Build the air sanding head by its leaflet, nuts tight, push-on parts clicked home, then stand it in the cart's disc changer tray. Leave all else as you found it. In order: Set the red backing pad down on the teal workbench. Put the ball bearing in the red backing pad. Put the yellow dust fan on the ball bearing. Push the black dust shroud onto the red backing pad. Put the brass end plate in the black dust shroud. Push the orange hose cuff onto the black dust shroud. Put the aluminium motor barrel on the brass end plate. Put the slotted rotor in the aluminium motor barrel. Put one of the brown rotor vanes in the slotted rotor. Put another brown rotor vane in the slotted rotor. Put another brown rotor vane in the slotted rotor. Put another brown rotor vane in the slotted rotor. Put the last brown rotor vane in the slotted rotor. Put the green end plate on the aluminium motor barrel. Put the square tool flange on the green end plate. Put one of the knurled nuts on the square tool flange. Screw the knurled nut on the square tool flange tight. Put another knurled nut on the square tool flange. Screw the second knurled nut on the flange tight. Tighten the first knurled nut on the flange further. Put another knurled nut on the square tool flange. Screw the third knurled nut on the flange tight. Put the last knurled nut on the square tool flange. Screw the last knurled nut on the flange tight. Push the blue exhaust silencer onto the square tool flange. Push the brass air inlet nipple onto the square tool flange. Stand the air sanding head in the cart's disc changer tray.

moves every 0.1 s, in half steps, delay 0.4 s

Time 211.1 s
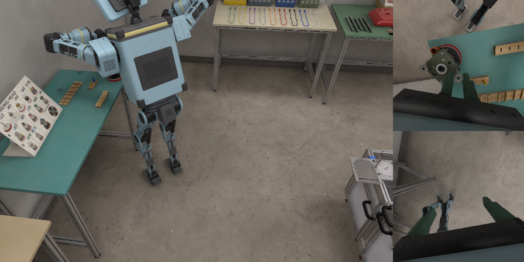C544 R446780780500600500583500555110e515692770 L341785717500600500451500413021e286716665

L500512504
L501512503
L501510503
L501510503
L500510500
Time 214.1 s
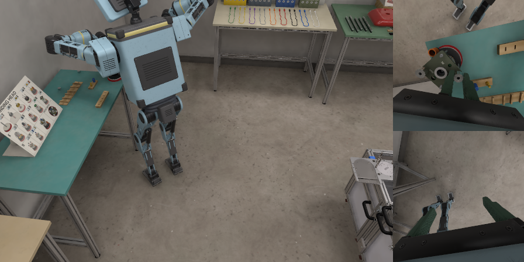C544 R446780780500600500583500556110e515692770 L341790718500600500433500426021e286719667

L499500502500610500500
L499500502500610500500
L502500501501608498500e502494501
L502500501501608498500
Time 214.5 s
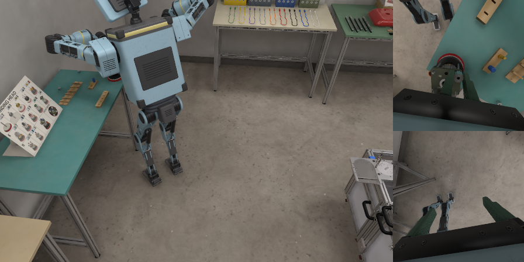C544 R446780780500600500583500556110e515692770 L340790718500600500400500497021e286718667

L502500501500610500500
L502500501500610500500e502496504
L502500501501610498500
L502500501498608499500
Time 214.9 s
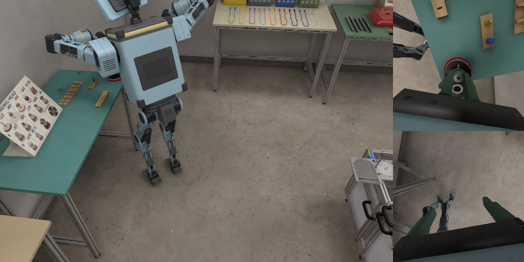C544 R446780780500600500583500555110e515692770 L340790718500600500429500571021e286717667

L502500501500610500500e500494500
L501500498500608500500
L501500498498608499500
L501500498498608499500e502496504
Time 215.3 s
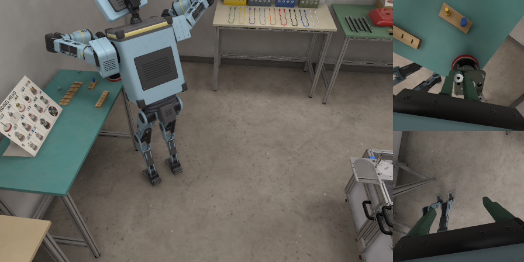C544 R446780780500600500583500555110e515692770 L340790718500600500503500600021e286717668

L501500498500610500500
L501500498500610500500
L501500498500610500500e502494501
L501500498498604499500
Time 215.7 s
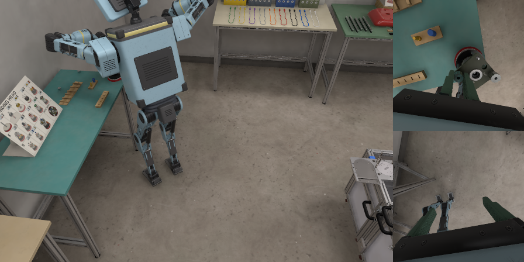C544 R446780780500600500583500555110e515692770 L340790718500600500574500567021e286716668

L501500498498580499500
L499500497500552500500
L498500499500538500500
L498500499500536500500
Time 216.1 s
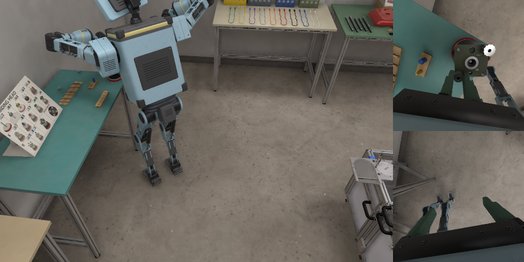C544 R446780780500600500583500556110e515692770 L341790718500600501600500492021e287715668

L498500499500536500500
L498500499500534500500
L498500499500520500500
L498500499500506500500
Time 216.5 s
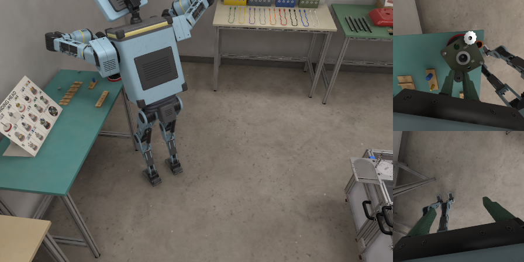C544 R446780780500600500583500555110e515692770 L341790718500600500589500454021e287715668

hold
hold
L498500499500498500510
L498500499500498500508
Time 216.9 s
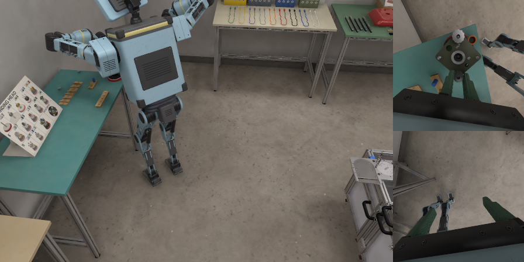C544 R446780780500600500583500555110e515692770 L341790718500600500578500438021e287715668

hold
hold
L500500500500476500500e502492504
L500498500500432500500
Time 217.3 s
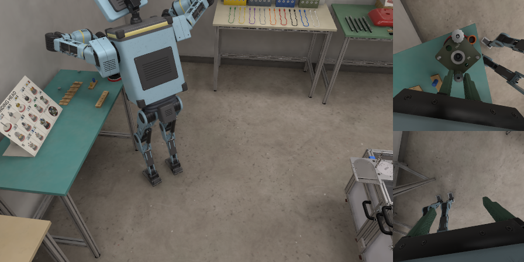C544 R446780780500600500583500556110e515692770 L340790718500600500578500438029e286715668

L500498500500400500500
L500498500500388500500
L500500500500388500500e502500501
L500500500500390500500
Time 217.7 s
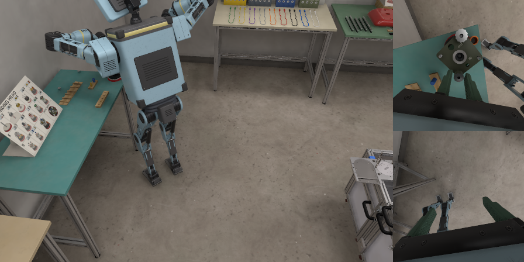C544 R446780780500600500583500555110e515692770 L340790718500600500590500457029e286715668

L502500501500390500500
L500502500500388500500e498502499
L499500502500388500500
L500498500500390500500
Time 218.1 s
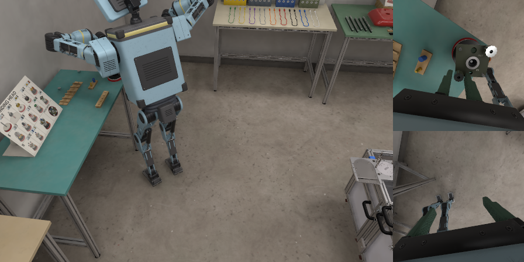C544 R446780780500600500583500556110e515692770 L340790718500600500593500537029e286715667

L500500500500390500500e500502500
L500500500500388500500
L500500500500388500500
L500500500500390500500e500502500
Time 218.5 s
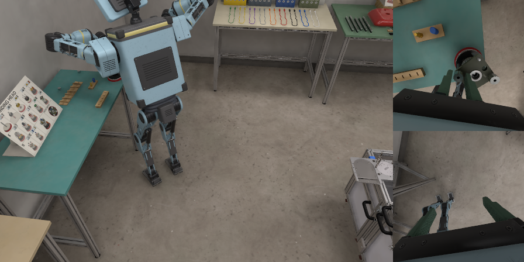C544 R446780780500600500583500555110e515692770 L341790718500600500535500594029e286716667

L500500500500390500500
L500500500500388500500
L500500500500388500500e500502500
L500500500500390500500
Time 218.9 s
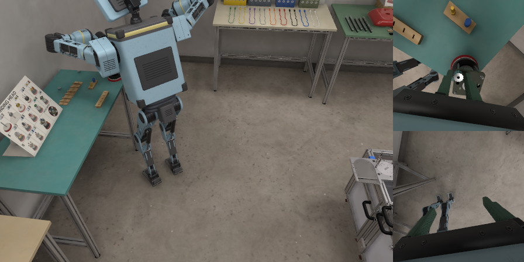C544 R446780780500600500583500556110e515692770 L340790718500600500455500589029e286717667

L500500500500388500500
L500500500500390500500e500502500
L500500500499390502500
L500500500499390502500
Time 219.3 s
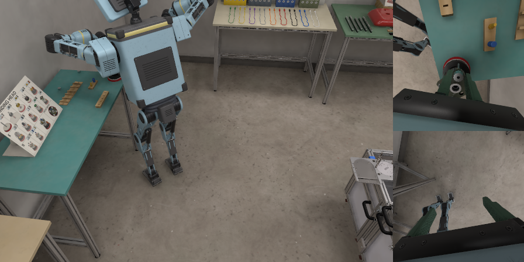C544 R446780780500600500583500555110e515692770 L340790718500600500404500527029e286718667

L500500500500388500500e501502498
L500500500500388500500
L500500500500390500500
L500502500500388500500e500506500
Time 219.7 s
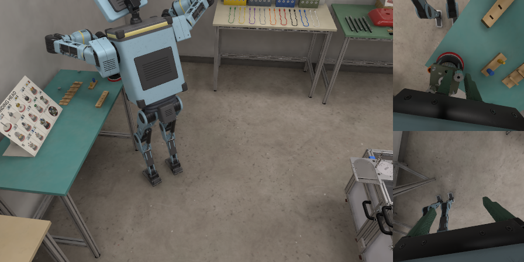C544 R446780780500600500583500555110e515692770 L341790718500600500415500448029e286719667

L500500500500388500500
L500500500500388500500
L500500500499414502500e499500502
L500500500499458502500
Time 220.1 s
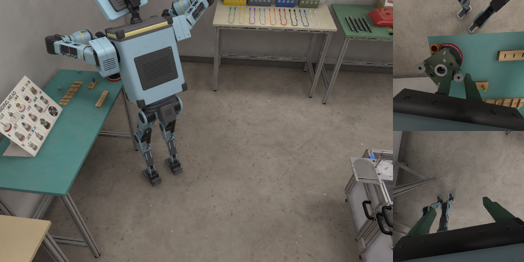C544 R446780780500600500583500555110e515692770 L340790718500600500482500402029e286720667

L500500500500490500500
L500500500
L500500500500502500471
hold
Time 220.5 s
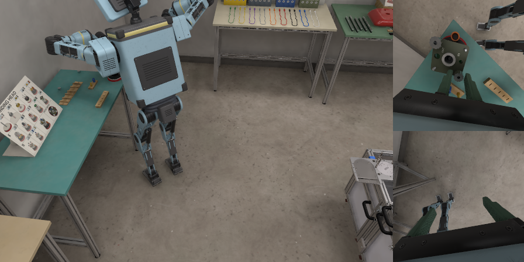C544 R446780780500600500583500555110e515692770 L340790718500600500541500409029e286720667

L500500500500500500500
hold
L500500500500524500500
L500500500500568500500
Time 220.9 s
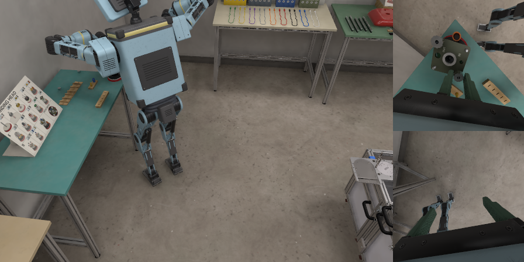C544 R446780780500600500583500556110e515692770 L340790718500600500540500409021e286720667

L500500500500600500500e502494504
L500500500500610500500
L500500500500612500500
L500500500500612500500e500494500
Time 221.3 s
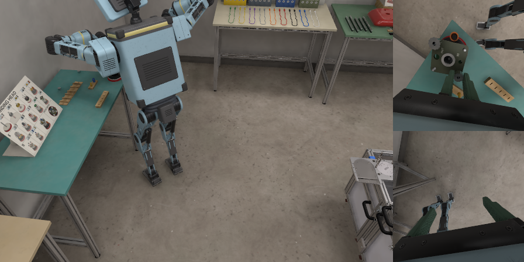C544 R446780780500600500583500555110e515692770 L340790718500600500519500402021e286720667

L500500500500612500500
L500500500500610500500
L500500500500612500500e500494500
L500500500500612500500
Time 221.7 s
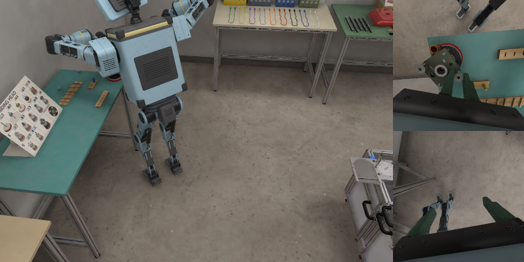C544 R446780780500600500583500555110e515692770 L340790718500600500440500420021e286719667

L500500500500612500500
L500500500498610499500e498494499
L500500500498612499500
L500500500500610500500
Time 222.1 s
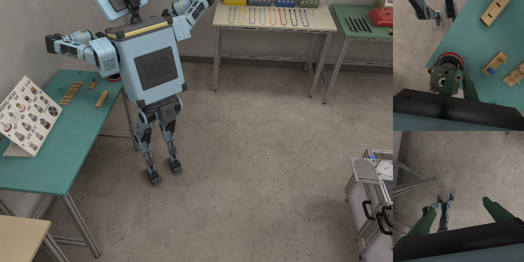C544 R446780780500600500583500556110e515692770 L340790718500600500401500490021e286718667

L500500500500610500500e500494500
L500500500500610500500
L500500500500612500500
L500500500498612499500e498494499
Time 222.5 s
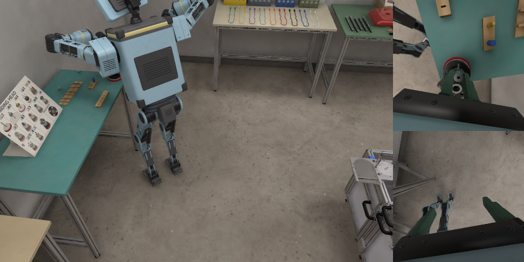C544 R446780780500600500583500556110e515692770 L340790718500600500425500566021e286717667

L500500500498612499500
L500500500500612500500
L500500500500610500500e500494500
L500500500500610500500
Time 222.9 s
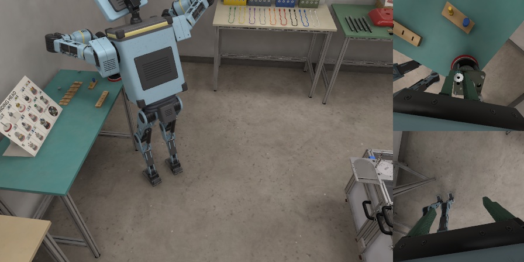C544 R446780780500600500583500555110e515692770 L340790718500600500498500600021e286716667

L500500500500612500500
L500500500500612500500e500496500
L500500500500610500500
L500500500500612500500
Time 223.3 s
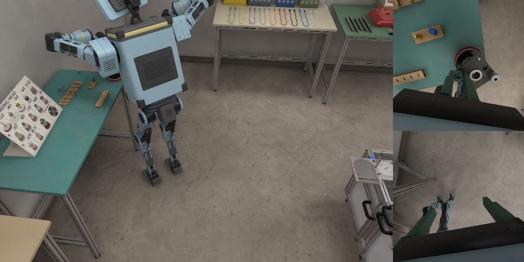C544 R446780780500600500583500555110e515692770 L340790718500600500572500569021e286716668

L500500500500610500500e500494500
L500500500500610500500
L500500500500586500500
L500500500500544500500
